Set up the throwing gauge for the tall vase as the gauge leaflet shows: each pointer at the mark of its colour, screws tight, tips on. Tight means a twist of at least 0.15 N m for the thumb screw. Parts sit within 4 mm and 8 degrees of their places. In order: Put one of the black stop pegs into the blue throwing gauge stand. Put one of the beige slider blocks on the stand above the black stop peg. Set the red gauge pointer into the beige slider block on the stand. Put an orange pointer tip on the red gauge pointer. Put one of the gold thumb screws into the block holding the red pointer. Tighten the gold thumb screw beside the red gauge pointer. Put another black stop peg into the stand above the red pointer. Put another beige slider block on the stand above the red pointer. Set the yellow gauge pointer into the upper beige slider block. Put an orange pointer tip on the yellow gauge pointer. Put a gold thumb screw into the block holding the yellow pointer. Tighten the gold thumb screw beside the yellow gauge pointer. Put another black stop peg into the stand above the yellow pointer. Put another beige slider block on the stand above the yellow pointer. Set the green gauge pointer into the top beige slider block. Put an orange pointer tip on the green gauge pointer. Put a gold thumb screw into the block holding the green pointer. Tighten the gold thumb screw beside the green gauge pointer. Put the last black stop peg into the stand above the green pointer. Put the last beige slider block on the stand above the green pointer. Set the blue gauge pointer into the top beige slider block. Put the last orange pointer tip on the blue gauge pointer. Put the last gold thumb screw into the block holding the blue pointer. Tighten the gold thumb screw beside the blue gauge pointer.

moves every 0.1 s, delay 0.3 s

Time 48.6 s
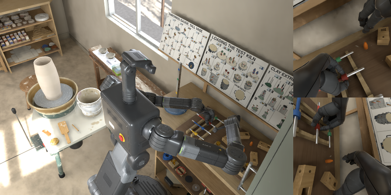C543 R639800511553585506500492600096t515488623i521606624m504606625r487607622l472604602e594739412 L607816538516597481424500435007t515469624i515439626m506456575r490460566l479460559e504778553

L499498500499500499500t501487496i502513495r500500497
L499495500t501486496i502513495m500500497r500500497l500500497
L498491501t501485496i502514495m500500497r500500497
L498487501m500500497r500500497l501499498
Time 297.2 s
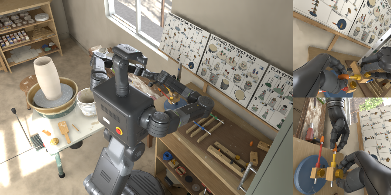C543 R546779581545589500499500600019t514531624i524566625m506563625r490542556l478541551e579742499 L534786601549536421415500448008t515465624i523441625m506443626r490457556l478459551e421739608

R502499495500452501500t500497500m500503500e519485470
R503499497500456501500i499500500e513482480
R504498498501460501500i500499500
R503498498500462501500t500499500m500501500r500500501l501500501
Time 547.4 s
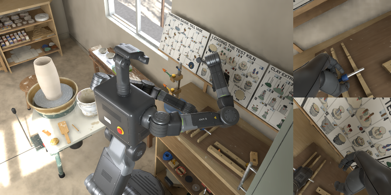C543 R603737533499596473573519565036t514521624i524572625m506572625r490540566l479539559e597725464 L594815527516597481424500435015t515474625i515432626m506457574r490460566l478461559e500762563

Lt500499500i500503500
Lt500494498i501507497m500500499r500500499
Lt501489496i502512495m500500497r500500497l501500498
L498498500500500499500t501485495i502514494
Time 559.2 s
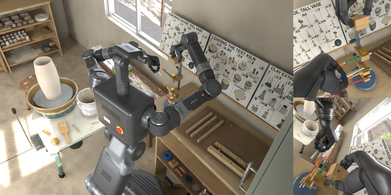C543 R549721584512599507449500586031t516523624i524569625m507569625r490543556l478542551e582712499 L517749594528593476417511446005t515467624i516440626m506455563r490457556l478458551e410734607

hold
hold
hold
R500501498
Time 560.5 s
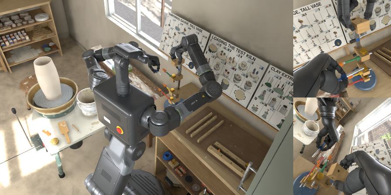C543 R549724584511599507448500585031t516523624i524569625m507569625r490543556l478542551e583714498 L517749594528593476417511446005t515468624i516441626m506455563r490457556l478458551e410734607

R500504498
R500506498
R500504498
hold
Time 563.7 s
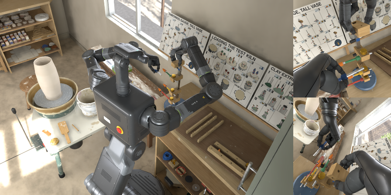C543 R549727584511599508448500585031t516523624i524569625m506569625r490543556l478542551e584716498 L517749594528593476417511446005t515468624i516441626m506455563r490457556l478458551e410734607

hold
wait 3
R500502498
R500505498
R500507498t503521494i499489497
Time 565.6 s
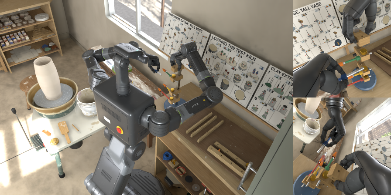C543 R549735584511599508448499585031t515524624i524569625m506569625r490543556l478542551e585722496 L517749594528593476417511446005t515468624i516441626m506455563r490457556l478458551e410734607

Rt500499500i500501500m500501500
Rt500499500i500502500m500502500
R500497498t500499499i500502500m500502500
R499492497t500498500i500503500m500503500 L502497499
R498485497t500493500i500508500m500508500r500499504l500499501 L507489506502500503500
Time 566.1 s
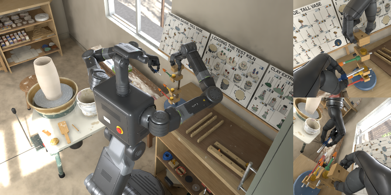C543 R549736584511599508448499585034t515521625i524570626m506571625r490543556l478542551e585722496 L517749594528593476417511446005t515468624i516441626m506455563r490457556l478458551e410734607

R498480497500501501500m500507500l501498505 L514481515503501506500
R502476500499504503500r500498507l500499504 L523474523503501509500
R507475503497508506500l500499503 L528473524503501510500
R515477507496512508500r500500503l500500502e494483506 L528476516504501509500
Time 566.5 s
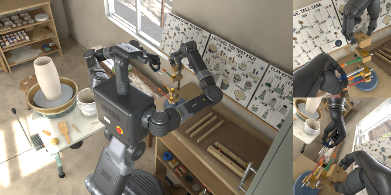C543 R549732583511599507448500585045t515517625i524577626m506577625r490542558l478541552e585721497 L519747596525594477416510446005t515468624i516441626m506455563r490457556l478458551e412734607

R521482511495514510500r500500502e494483505 L525483504504501507500
R525487513496514510500r500500502l500500502e494489505 L519490492
R526491513497514510500 L512496487
R526497513497514510500r500499501l500500502 L506499490
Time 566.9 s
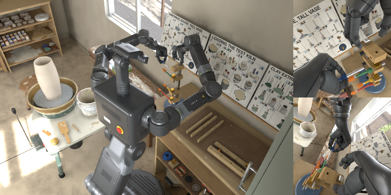C543 R553723586503600502459499591050t515514625i524579626m506579625r490541564l478540556e583715499 L530737605513597481415501448005t515467624i516441626m506455563r490457556l478458551e431728611

R525501514497515510500 L502499494
R525505515498515510500l501500501 L500499498
R524508515499514510500
R521510514500513510500
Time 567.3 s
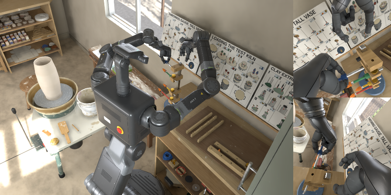C543 R563721591487599498479500598050t515514625i524579626m506579625r490540566l478540559e580711501 L534736601511598482415500448005t515468624i516441626m506455563r490457556l478458551e439726611

R518510512501512509500
R511506506501508505500
hold
hold
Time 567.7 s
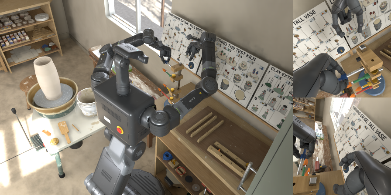C543 R572724598472596500498500600050t515514625i524579626m506579625r490540566l479540559e578712504 L534736602511598482415500448005t515468624i516441626m506455563r490457556l478458551e439726611

R500499498
hold
hold
hold
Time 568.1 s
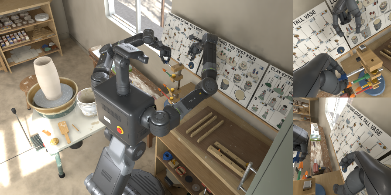C543 R573725599470595502503499600050t515514625i524579626m506579625r490540566l479540559e578714505 L534736601511598482415500448005t515468624i516441626m506455563r490457556l478458551e439726611

hold
L501498497
hold
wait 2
L501498497500499500500
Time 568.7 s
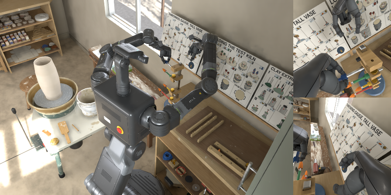C543 R574726600470595502503499600050t515514625i524579626m506579625r490540566l479540559e578714505 L534736601511598482415500448005t515468624i516441626m506455563r490457556l478458551e439726611

L502498495499498500500
L502498494
L502499494
hold
L501499496
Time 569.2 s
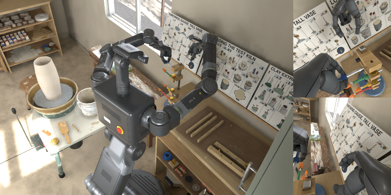C543 R574726600470595502503499600050t515514625i524579626m506579625r490540566l479540559e578714505 L535736601511598482415500447005t515468624i516441626m506455563r490457556l478458551e440726611

L501499496
L502499496
L502499496
L502498495
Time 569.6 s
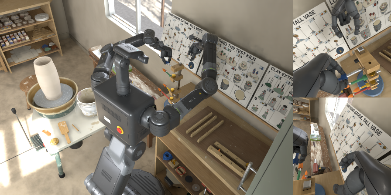C543 R574726599470595502503499600050t515514625i524579626m506579625r490540566l479540559e578714505 L535736600512598482416500446005t515468624i516441626m506455563r490457556l478458551e441726611

hold
hold
hold
L503499493
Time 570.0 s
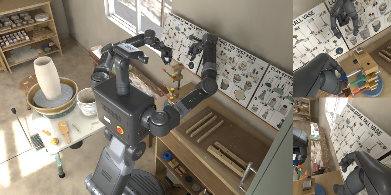C543 R574726600470595502503499600050t515514625i524579626m506579625r490540566l479540559e578714505 L536736599511598482416500446005t515468624i516441626m506455563r490457556l478458551e442726611

L507499487
L510499483
R500499498 L511499483e512496499
L510499484
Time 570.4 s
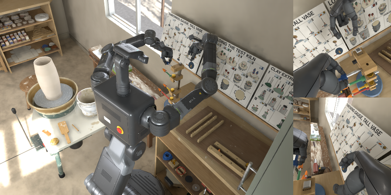C543 R574726600470595502503499600050t515514625i524579626m506579625r490540566l479540559e578714505 L536736598512598482416500446005t515467624i516441626m506455563r490457556l478458551e443726611

L509499484
L507499487
L505499490
L503499494
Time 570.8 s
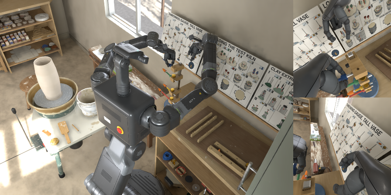C543 R574726600470595502503499600050t515514625i524579626m506579625r490540566l479540559e578714505 L541736591511598482416500446005t514468624i516441626m506455562r490457556l478458551e448724611

hold
hold
hold
Rt500497501i499504501m500495498
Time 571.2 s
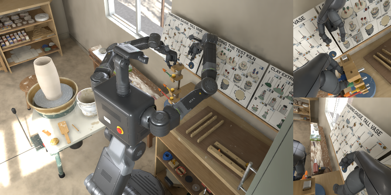C543 R574726600470595502503499600050t515514625i524579626m506579625r490540566l479540559e578714505 L543736588511598482416500446005t514468624i516441626m506455562r490457556l478458551e451724610

Rt500489501i497513501m499479488
Rt500481500i495519500m499467469
Rt500479498i494519498m500472461
Rt500485497i494513497m501487468
Lt503487496
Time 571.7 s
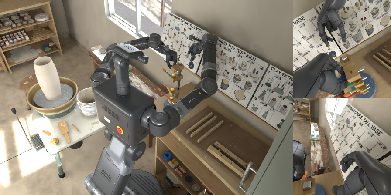C543 R573726600470595502503499600055t515507626i522589627m505564617r490540566l479540559e578714505 L543736588511598482416500446005t514468624i516441626m506455562r490457556l478458551e451724610

Rm501499493
Rt500499500m500500495
hold
hold
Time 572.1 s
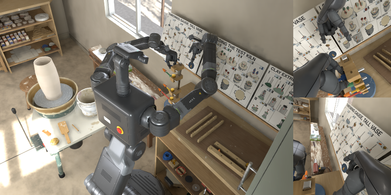C543 R573726600470595502503499600071t515488623i515605624m506543579r490540566l479540559e578714505 L543736588512598482416500446005t515468624i516441626m506455562r490457556l478458551e451724610

R503506487500498500500t500508502i500497501 Lt502489497i502510496
R507514476500496500500t500512501i500492501 L500499498501500500500t501496499i501504499
R513522465500495500500t500511501i500488501 Lt500501500i500499500
R515526459500494500500t500511500i500490500e525524463 L501498498500500500500t500501500
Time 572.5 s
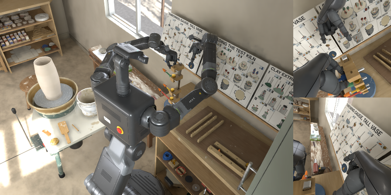C543 R573726599470595502503499600071t515488623i515605624m506543575r490540566l479540559e578714505 L543736588512598482416500446005t515469624i516441626m506455562r490457556l478458551e451724610

R515529455500494500500t500511500i500494499e524525460 L500496499t500502500i500498500
R514530455499493500500t500511500i500492499 L498493501t500502500i499498500
R513530456499492500500t500511500i500489500 L495488504t500505500i499493500m500500502r500501501l500501501
R514531456500492500500t500510500i500489500 L493483507t500505500i499493500r500503503
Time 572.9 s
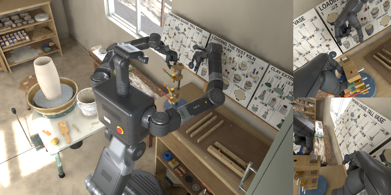C543 R578735585471596500495499600049t515503625i515591626m506543575r490540566l479540559e587722493 L543736588512598482416500446009t515471625i516440626m506455562r490457556l478458551e451724610

R514530456500492500500t500509500i500488500 L489477505502502500500t500502500m500501507r500502506l500501504
R514530457499493500500t500509500i500488500 L485475498504504501500m500501504l500501503
R514530457499493500500t500507500i500494500 L479479482505506502500m500501507r500500503l501501506
R514530456500492500500t500503500i500496500 L476487466506508503500m500500505r500500502
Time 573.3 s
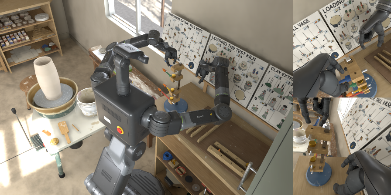C543 R583747569471596497486499599031t515515625i515580626m506543575r490540566l479540559e594733477 L542732589512598482416500446016t515475625i515434626m506455564r490459557l478459551e450722610

R514530456500492500500t500501499i500496499 L477498456506508504500m500500505r500500502l501501504
R514530456500493499500t501507498i501489498m500500498r500501499l500500499e500510462 L481509453506508505500r500500502l500500502
R514529457500493499500t500503499i500497499m500501500r500501500l500499500e499506463 L489522455506509505500r500500502l500500501
R514529456499493500500t500507499i500495499m500500498r500500499l500500499 L496532459506509505500r500500502
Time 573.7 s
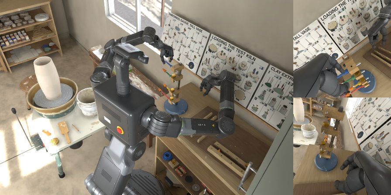C543 R590761549472596494474499597018t515524625i515570626m506543574r490540566l479540559e596741461 L532724581508599489411502455016t515475625i515431626m507457572r490460563l479461558e448717610

R514528456499493500500t500497501i499505501m500500501r500500501l500500501 L503539467506509504500
R514528456500493500500l500500501 L508543474507510503500e520512496
R514528455500493499500t500496501 L511547479507509503500
R514527456500494499500 L511548483507509502500
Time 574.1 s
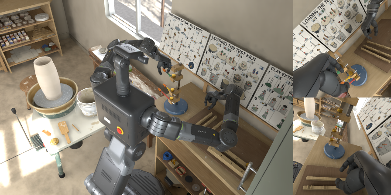C543 R595772533474596491466499594010t515529623i516564624m506544573r490541565l479539559e595745445 L528732566501600496407500464016t515475625i515431626m507457574r490460565l479461559e453717609

R514527455500494500500 L511550487506508502500
R513527456500494500500 L511549490506508501500
R514528456499493499500 L510548492506507500500
R514528456499493499500 L509545492505506499500
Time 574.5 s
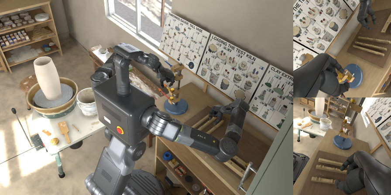C543 R602786512475596489457499590015t515525624i515568625m506543574r490541566l479539560e592746431 L533754556497600508402498478016t515475625i515431626m507457574r490460566l479461559e462723607

R513529457500494499500 L506537493504505499500
R511529462500494500500 L504527495504504499500e505513496
R508527471500494500500 L501515497e503506498
R505523480500494499500 Le502501499
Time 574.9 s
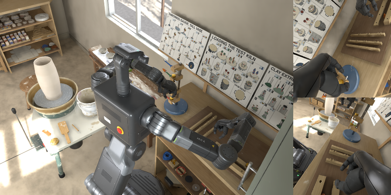C543 R608798494477596486448500586015t515525624i515568625m506543574r490541566l479539560e589746422 L538773553497599516401499487016t515475625i515431626m507457574r490460566l479461559e466734605

R502513491
R500504497
hold
hold
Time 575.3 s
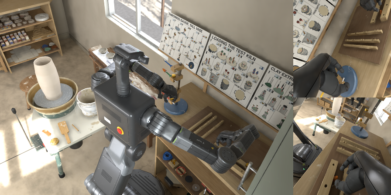C543 R612809483479597485442499581015t515525624i515568625m506543574r490541566l479539560e587748419 L539779552498598519400500490016t515475625i515431626m507457574r490460566l479461559e467738604

L499499500
hold
R498499501 L498499501
R498498502 L498499502
R498498502
hold
